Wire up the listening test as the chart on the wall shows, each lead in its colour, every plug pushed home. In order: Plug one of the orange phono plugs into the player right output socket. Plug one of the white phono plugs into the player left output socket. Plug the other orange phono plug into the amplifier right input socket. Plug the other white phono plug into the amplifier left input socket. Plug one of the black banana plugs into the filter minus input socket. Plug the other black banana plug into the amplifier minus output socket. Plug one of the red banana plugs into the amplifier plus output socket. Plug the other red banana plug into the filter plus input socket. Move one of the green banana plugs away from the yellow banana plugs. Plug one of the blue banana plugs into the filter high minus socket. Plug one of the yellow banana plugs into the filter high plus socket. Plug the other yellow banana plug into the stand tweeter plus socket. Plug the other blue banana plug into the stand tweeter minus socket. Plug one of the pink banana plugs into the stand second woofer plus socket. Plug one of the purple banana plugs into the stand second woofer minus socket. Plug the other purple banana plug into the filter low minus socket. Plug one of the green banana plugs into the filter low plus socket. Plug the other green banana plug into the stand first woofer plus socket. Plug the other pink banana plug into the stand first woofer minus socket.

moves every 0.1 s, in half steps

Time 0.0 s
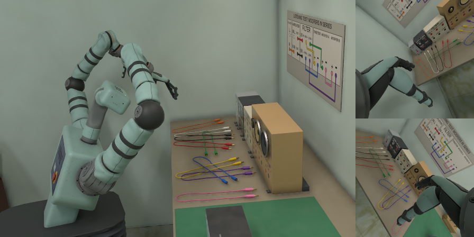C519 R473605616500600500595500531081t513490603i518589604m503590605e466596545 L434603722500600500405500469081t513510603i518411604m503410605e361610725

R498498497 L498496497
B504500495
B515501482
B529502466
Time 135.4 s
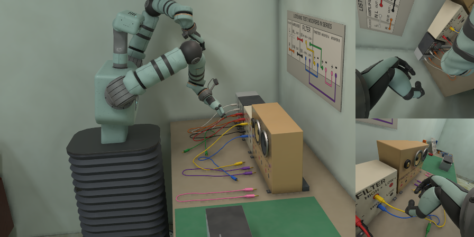C519 R536649676551586508515500401011t514523591i514556592m505537562e502568641 L507581710466587537409479465012t514478590i515444592m506464562e465529751

B501477500
B501463500
B501453500
B501447500
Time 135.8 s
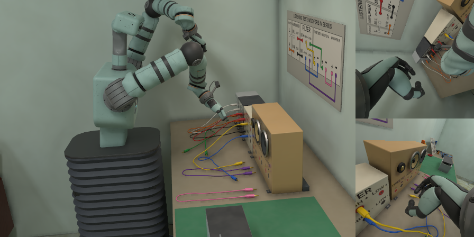C519 R537649665551586507515499401011t514523591i514556592m505537562e503568625 L508582699466587536409479465012t514478590i515444592m506464562e465529735

B501447500
L496498508 B501453500
B501465500
B501480500
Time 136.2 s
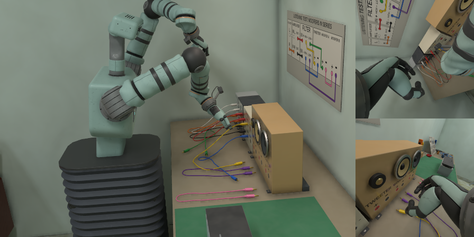C519 R538649641551586508515501401011t514523591i514556592m505537562e504568606 L509581674466586537409479465012t514478590i515444592m506464562e466529716

hold
hold
hold
hold
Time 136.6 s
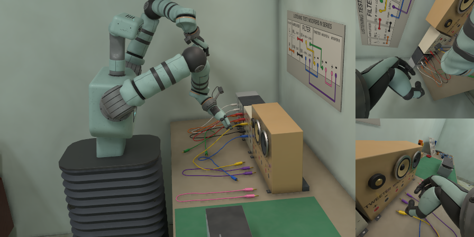C519 R538649640551586507515500401011t514523591i514556592m505537562e504568604 L509582674466587536409479465012t514478590i515444592m506464562e466529714

hold
hold
hold
hold
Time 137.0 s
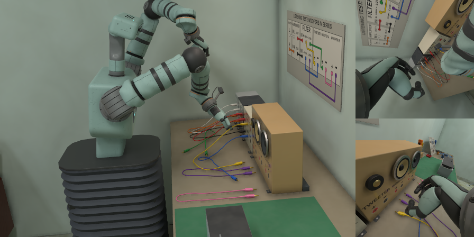C519 R538649639551586508515500401011t514523591i514556592m505537562e504568604 L509581672466587537409479465012t514478590i515444592m506464562e466529714

hold
hold
R489508493500496500500
R482522486500492500500
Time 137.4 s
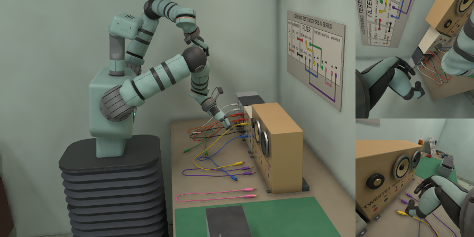C519 R538649640551586508515500401011t514523591i514556592m505537562e504568604 L509582673466587537409479465012t514478590i515444592m506464562e466529714

R480542480501488502500
R482560476500484503500
R488578479498484501500
R495590484498486501500
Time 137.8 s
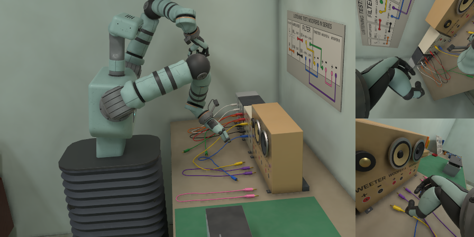C519 R534664635549586513527500404011t514523591i514556592m505537562e507575602 L509581673466587537409479465012t514478590i515444592m506464562e466529714

R499584488501490502500
R501568492500494500500
R501548494
R499530498500498500500
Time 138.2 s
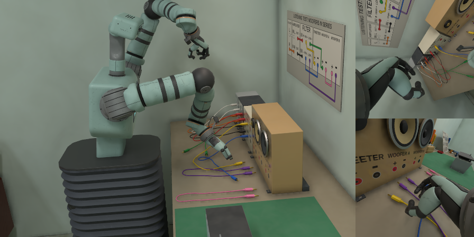C519 R535679633548587515531499405011t514523591i514556592m505537562e510587604 L509582673466587537409479465012t514478590i515444592m506464562e466529714

R497514500
hold
hold
R508502501
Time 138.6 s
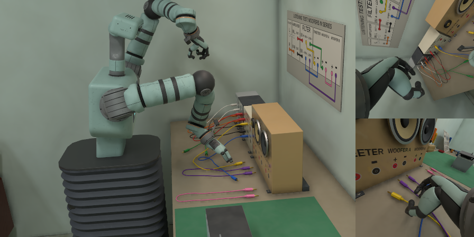C519 R535682633547587516532500405011t514523591i514556592m505537562e510589604 L509581673466587537409479465012t514478590i515444592m506464562e466529714

R521506504
R529512508
R533518510
R526522507
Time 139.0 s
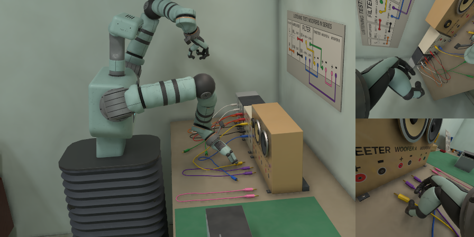C519 R541686635547587515532499405011t514523591i514556592m505537562e510593604 L509582673466587537409479465012t514478590i515444592m506464562e466529714

R517522505503500500500
R507516502
R501510502500500500500
hold
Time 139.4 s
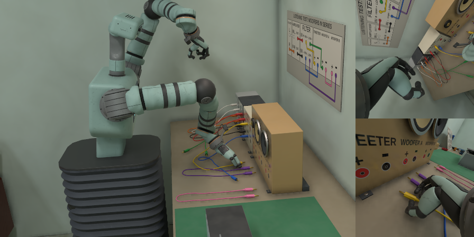C519 R544690635547587516532500405011t514523591i514556592m505537562e511597605 L509581673466587537409479465012t514478590i515444592m506464562e466529714

R497500500
hold
hold
Rt500505500i500495500
hold
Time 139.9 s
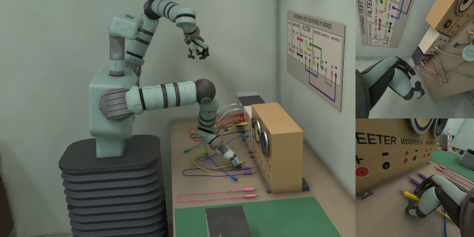C519 R544690635547587516532500405009t515524591i515554592m505537562e511597605 L509582673466587537409479465012t514478590i515444592m506464562e466529714

hold
Ri501495500
Ri501495500
Rt500501500i501495500
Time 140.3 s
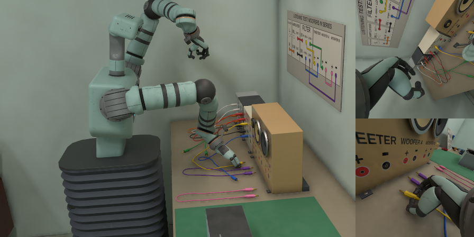C519 R544690635547587516532500405003t515527591i515549592m505537562e511598605 L509581673466587537409479465012t514478590i515444592m506464562e466529714

Rt500499499i500498499
Rt500505497i501495496m500500498
Rt501509495i502491494m500500497
Rt500507497i501494497
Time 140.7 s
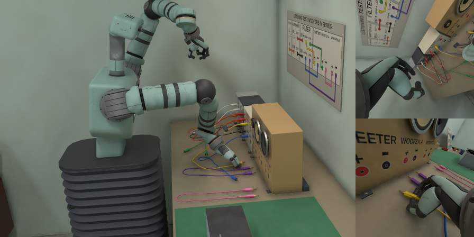C519 R544691635547587516532500405002t515528589i517547590m505537560e511598605 L509582673466587537409479465012t514478590i515444592m506464562e466529714

Rt500505499i500496499m500500497
Rm500500497
hold
Rm500500497
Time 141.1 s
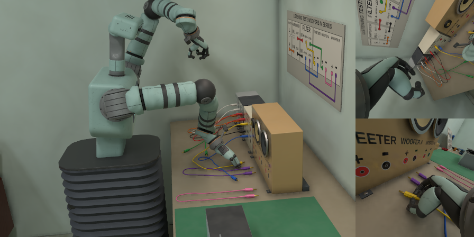C519 R544690635547587516532500405002t515528590i515548591m505537557e511598605 L509581673466587537409479465012t514478590i515444592m506464562e466529714

R500490500
R500476500
R498460507503506500500t501504498m500500498
R498446520506512501500
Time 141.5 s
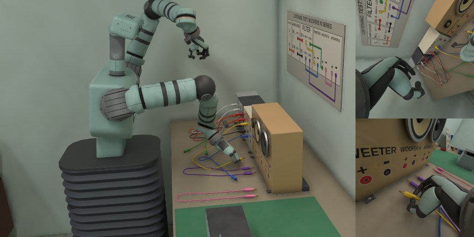C519 R544684637547587516529502404002t515528590i515548591m505537554e510594605 L509582673466587537409479465012t514478590i515444592m506464562e466529714

R500448533508520501500
R505464545511528501500t501506498i501494498m500501499
R511480550512528503500i501494497m500501499
R519492544511524501500t501508497i501493497
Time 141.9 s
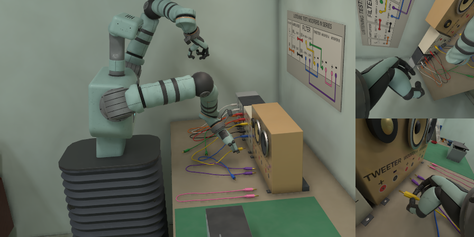C519 R545678645548586514512509401002t515528590i515548592m505538553e509592609 L509581673466587537409479465012t514478590i515444592m506464562e466529714

R525500529510518500500t502509496i502492496
R525504516t502510495i502491495
R519504505502502499500t501511495i502489494
R507500499t501510495i501490494
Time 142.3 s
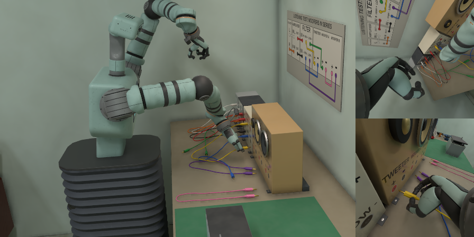C519 R551679650549586513503513401002t515528590i517547592m505538553e509596613 L509582673466587537409479465012t514478590i515444592m506464562e466529714

Rt501506498i500494497
Ri500495497
hold
R502498499t501506497
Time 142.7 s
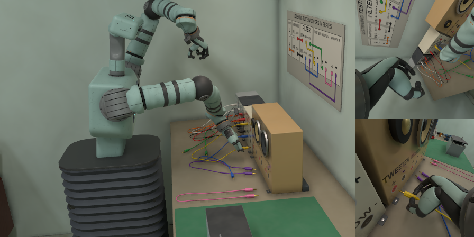C519 R551679650550586513503513401002t515528591i516548592m505538553e509596613 L509581673466587537409479465012t514478590i515444592m506464562e466529714

R506502498
R508502497
R509498498
R507496499
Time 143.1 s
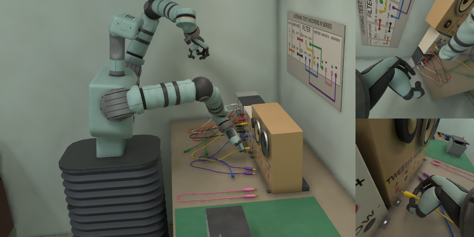C519 R553680649550586513503513401002t515528590i516548592m505538553e509597613 L509582673466587537409479465012t514478590i515444592m506464562e466529714

R504496499
R504496499
R506496501
R504496502500502500500
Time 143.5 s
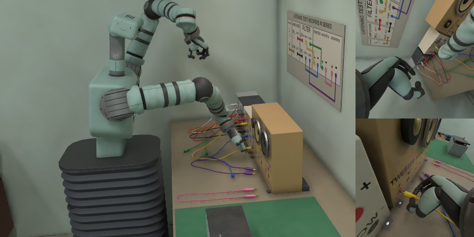C519 R555680649550586513503513401002t515528590i516548592m505538553e509598613 L509581673466587537409479465012t514478590i515444592m506464562e466529714

R501496502500506497500
R498494501500508497500
R498494501500510497500
R500494503500510497500
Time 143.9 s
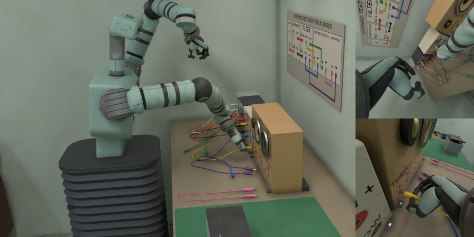C519 R555679650552585510497513401002t515528590i516548592m505538553e508598615 L509581673466587537409479465012t514478590i515444592m506464562e466529714

R500496503499510498500
R501496502i500494497
R503496500
R504496499
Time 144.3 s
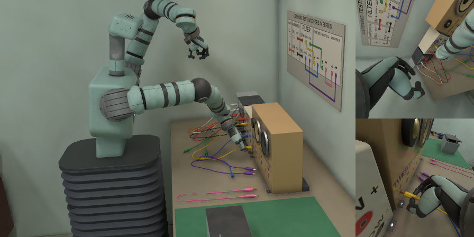C519 R555679650552585507493513401002t515528590i515548592m505538553e508599617 L509581673466587537409479465012t514478590i515444592m506464562e466529714

R508498497t502507497i501493497
R509498498t502509496i502492496
Rt503510496i502491495
Rt502511495i502489494
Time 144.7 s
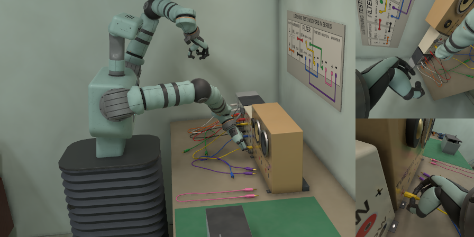C519 R556679650552585507493513401002t515528590i516548592m505538553e507600617 L509582673466587537409479465012t514478590i515444592m506464562e466529714

Rt503512494i502488493
R499496498
hold
hold
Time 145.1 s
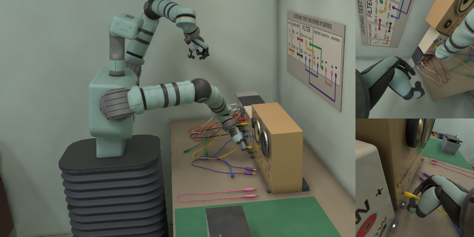C519 R556679650552585507493513401002t515528590i515547591m505538553e508600617 L509582673466587537409479465012t514478590i515444592m506464562e466529714

hold
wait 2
R503498498500502500500t503518490i503484490
R508498497t503520487i504482487
R510498497t504521487i504481486
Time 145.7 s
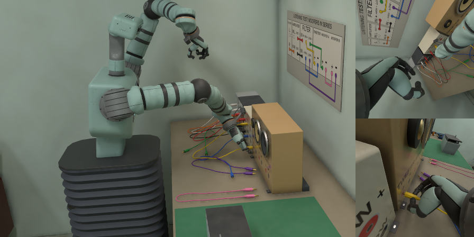C519 R557679650552585507493513401001t514529590i516547592m505538553e507600617 L509581673466587537409479465012t514478590i515444592m506464562e466529714

R513498497i504481486
R513498497
R516498498
R518500496
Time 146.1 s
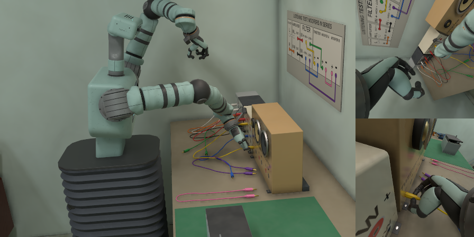C519 R559679650552585507493513401001t513529590i516547592m505538553e507601618 L509581673466587537409479465012t514478590i515444592m506464562e467530714

R516500498
hold
hold
hold
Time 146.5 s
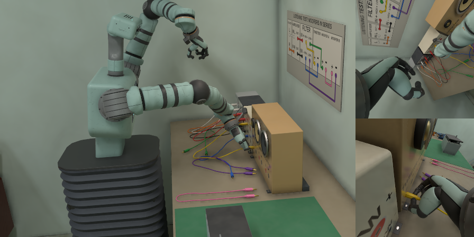C519 R559679650553585507493513401001t512529590i515548592m505538553e507602618 L508581673466587537409479465012t514478590i515444592m506464562e467530714

hold
hold
hold
hold
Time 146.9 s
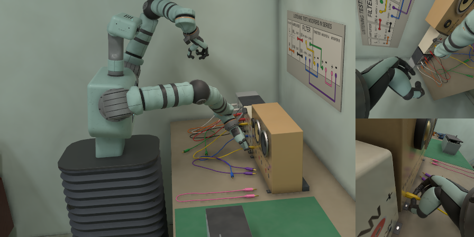C519 R559679650553585507493513401001t512529590i515548592m505538553e507602618 L509581673466587537409479465012t514478590i515444592m506464562e467530714

R506498498t505517490i504483488
R499496498t502508497i502492496e502502493
R497496500t500499500i500500501
R497496500i500501500
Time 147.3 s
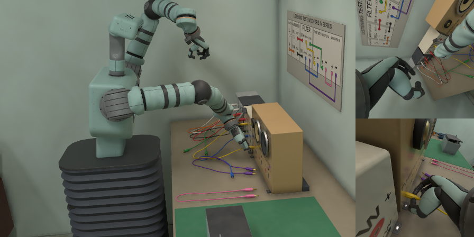C519 R559679650553585507492513401002t512528590i516548592m505538553e508601617 L510582673466587537409479465012t514478590i515444592m506464562e467530714

R496486498t500498500i499502500
R490472497500498500500t500498499i499502499
R477456493498496501500t500496500i499505499
R467442487497494500500t501495501i499507500m500499504
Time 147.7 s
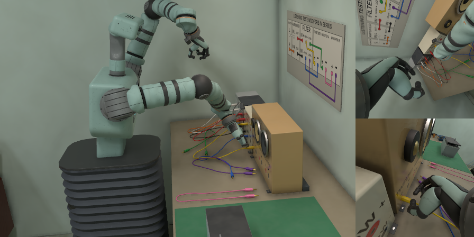C519 R556672649553585508495512401007t512525590i515552591m505538553e508596615 L509582673466587537409479465012t514478590i515444592m506464562e466529714

R455436482494490499500t501497501m500498506
R443436479490486500500t502498500m500499507
R435440475488482501500i500501500m500500505
R432446472486480501500m500501504
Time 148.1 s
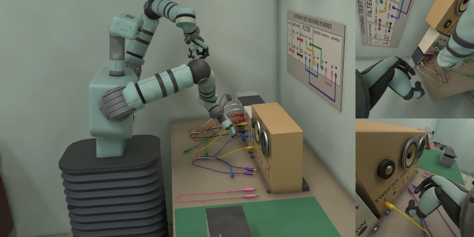C519 R543659644552585509507505400011t514523590i514556592m505536560e507580609 L509581673466587537409479465012t514478590i515444592m506464562e466529714

R429448471484478500500
R428452470484478500500
R435458472487480500500
R446466476489484499500e485464491
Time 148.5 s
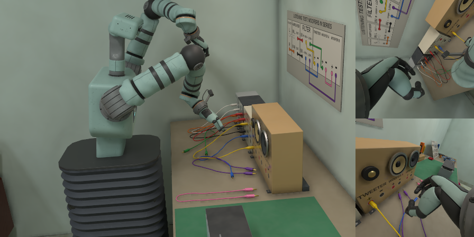C519 R529650639552585509524495403012t514523590i514556592m505537562e503566606 L509581673466587537409479465012t514478590i515444592m506464562e466529714

R461474482492488499500e489476493
R474482490493492501500e492484499
R486490495
R494496499
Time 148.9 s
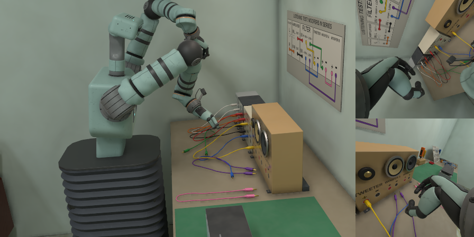C519 R524647637552585508529492405012t514523590i514556592m505537562e501562605 L509582673466587537409479465012t514478590i515444592m506464562e467530714

hold
hold
B500499500
B500494500
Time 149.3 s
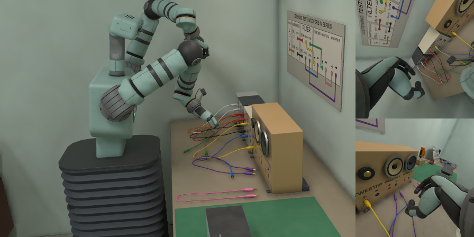C519 R524647636552585508529491405012t514523590i514556592m505537562e501562605 L509582673466587537409479465012t514478590i515444592m506464562e466529714

B500485500
B500475500
B500465500
B500456500
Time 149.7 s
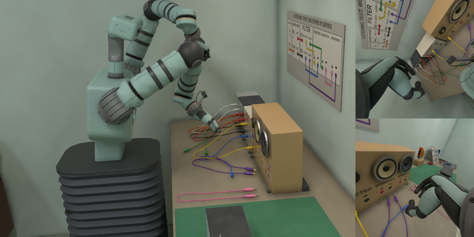C519 R524647624552585508529491405012t514523590i514556592m505537562e501562594 L509582660466587536409479465012t514478590i515444592m506464562e467529703

B500448500
B500441500
B500438500
B499436500
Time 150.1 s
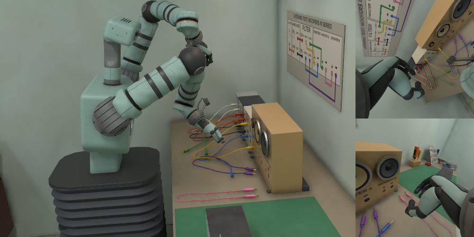C519 R525647597552585508529491405012t514523590i514556592m505537562e502562569 L510582633466587537409479465012t514478590i515444592m506464562e467529678

B499434500
B500435501
B500438500
B500442500
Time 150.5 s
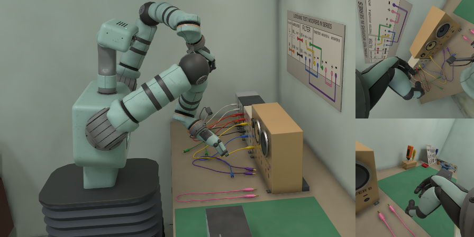C519 R525647568552585508529492405012t514523590i514556592m505537562e502562541 L511581604466587537409479465012t514478590i515444592m506464562e468529650

B500448500
B500457500
B500466500
B500475500
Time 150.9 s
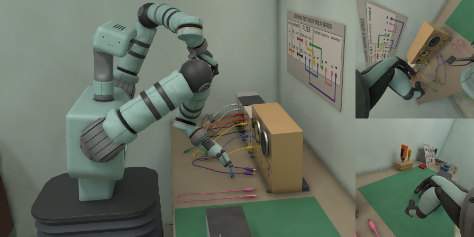C519 R526647550552585508529492405012t514523590i514556592m505537562e503562521 L511581586466587537409479465012t514478590i515444592m506464562e468529630

B500486500
hold
hold
hold
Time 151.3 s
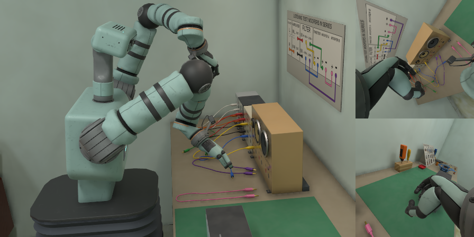C519 R526647549552585508529491405012t514523590i514556592m505537562e503562518 L511581585466587537409479465012t514478590i515444592m506464562e468529627

hold
hold
L499510498500502503500
L501528504496506508500
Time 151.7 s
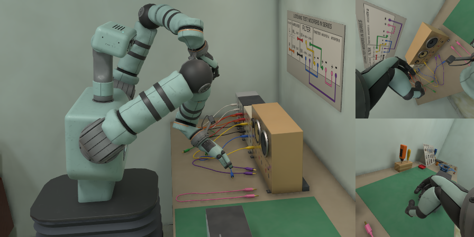C519 R526647549552585508529492405012t514523590i514556592m505537562e503562518 L511584585465586537409477467012t514478590i515444592m506464562e469530627

L505546513491508515500
L509562521488512520500
L511572527483512524500
L513580530480512526500
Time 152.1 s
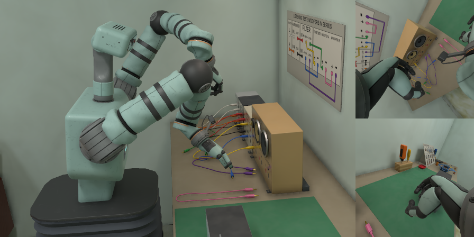C519 R526647549552585508529491405012t514523590i514556592m505537562e503562518 L514599590454583531411459478012t514478590i515444592m506464562e478537635

L515584529475510527500
L516586530474506525500
L520590535473504524500
L522594538472502522500
